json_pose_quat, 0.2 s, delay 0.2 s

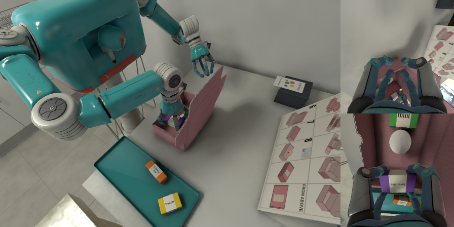R 459 -62 106, 0 0 -100, 76 -65 0, 62, tips 0 -37 123, 38 0 123, 0 38 123, -38 0 123. L 444 229 134, 55 -20 -81, 65 72 26, 26, tips 0 20 123, 20 0 123, 0 -20 123, -20 0 123. Base. Camera 720 -349 605, -45 47 -76, 80 59 -11
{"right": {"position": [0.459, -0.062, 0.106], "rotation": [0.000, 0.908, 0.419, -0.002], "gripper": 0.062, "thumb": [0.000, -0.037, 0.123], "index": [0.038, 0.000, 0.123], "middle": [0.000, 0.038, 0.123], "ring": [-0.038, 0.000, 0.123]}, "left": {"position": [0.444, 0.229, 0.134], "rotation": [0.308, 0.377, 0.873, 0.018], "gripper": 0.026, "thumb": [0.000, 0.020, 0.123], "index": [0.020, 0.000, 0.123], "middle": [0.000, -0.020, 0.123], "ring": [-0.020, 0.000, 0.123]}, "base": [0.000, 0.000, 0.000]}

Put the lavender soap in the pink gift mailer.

{"right": {"position": [0.460, -0.049, 0.048], "rotation": [0.000, 0.925, 0.379, -0.001], "gripper": 0.047, "thumb": [0.000, -0.029, 0.121], "index": [0.025, -0.001, 0.121], "middle": [0.001, 0.026, 0.121], "ring": [-0.026, -0.001, 0.120]}, "left": {"position": [0.444, 0.228, 0.135], "thumb": [0.000, 0.019, 0.123]}}
